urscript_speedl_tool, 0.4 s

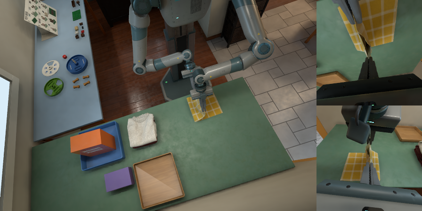R 88 1123 552, 18 64 -75, -98 6 -19, 2. L 126 1119 415, 12 88 -46, 98 -3 20, 2. Base. Camera 1244, -15 91 38, 99 16 0

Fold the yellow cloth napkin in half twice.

speedl(in_tool([0.000, -0.005, 0.000, 0.00, 0.00, -0.01]), a=5) # right
rq_move(255) # right
speedl(in_tool([0.000, 0.005, 0.000, 0.01, 0.00, 0.00]), a=5) # left
rq_move(249) # left
set_base([0.000, 0.002, 0.002])
